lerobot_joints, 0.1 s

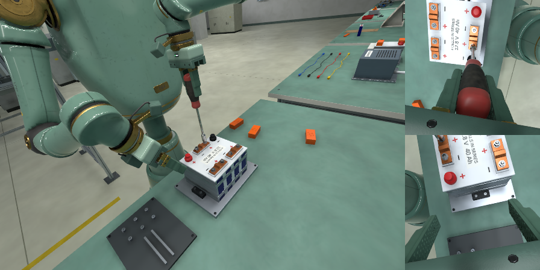R joints 6 20 -9 115 98 -128 -17, 346 -170 200, 1 50 -86, 100 -1 0, 94. L joints 88 14 -98 121 -134 103 158, 295 7 312, 8 0 -100, -99 13 -8, 29. Torso joints 516. Base. Camera 680 -335 504, -61 55 -57, 73 66 -15
{"right_j1.pos": 5.7, "right_j2.pos": 20.2, "right_j3.pos": -8.6, "right_j4.pos": 114.7, "right_j5.pos": 97.7, "right_j6.pos": -128.0, "right_j7.pos": -16.8, "right_grip.pos": 86, "left_j1.pos": 87.6, "left_j2.pos": 14.0, "left_j3.pos": -98.1, "left_j4.pos": 121.0, "left_j5.pos": -134.4, "left_j6.pos": 103.1, "left_j7.pos": 158.2, "left_grip.pos": 27, "t1.pos": 515.5, "forward.pos": 0.0, "left.pos": 0.0, "turn_left.pos": 0.0}

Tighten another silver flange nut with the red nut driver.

{"right_j1.pos": 5.7, "right_j2.pos": 20.2, "right_j3.pos": -8.6, "right_j4.pos": 114.7, "right_j5.pos": 97.7, "right_j6.pos": -128.0, "right_j7.pos": -16.8, "right_grip.pos": 86, "left_j1.pos": 87.5, "left_j2.pos": 13.8, "left_j3.pos": -98.3, "left_j4.pos": 121.0, "left_j5.pos": -134.6, "left_j6.pos": 103.1, "left_j7.pos": 158.4, "left_grip.pos": 18, "t1.pos": 515.5, "forward.pos": 0.0, "left.pos": 0.0, "turn_left.pos": 0.0}
